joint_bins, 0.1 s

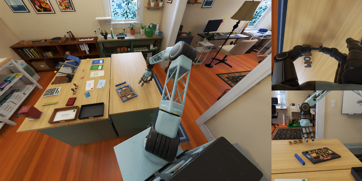R joints 50 55 34 84 -31 52 -101, 729 -366 60, -1 5 -100, -5 100 5, 32, tips 0 -29 158, 30 101 173, 0 26 160, -30 104 173. Torso joints 556. Camera 11 167 846, 60 -31 -74, -45 -89 0

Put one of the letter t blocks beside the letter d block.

130 129 127 127 128 128 126 28 128 128 128 128 128 128 128 128 128 128 128 128 128
